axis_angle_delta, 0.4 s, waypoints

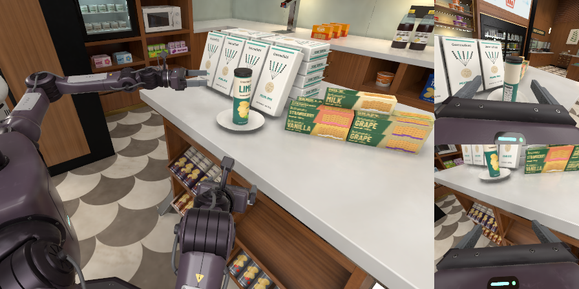R 511 -186 882, 72 53 -45, 59 -81 0, 110. L 706 211 1036, 82 -58 0, -58 -82 0, 110. Camera 180 -550 1335, 51 66 -55, 79 -61 0

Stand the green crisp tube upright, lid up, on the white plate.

done
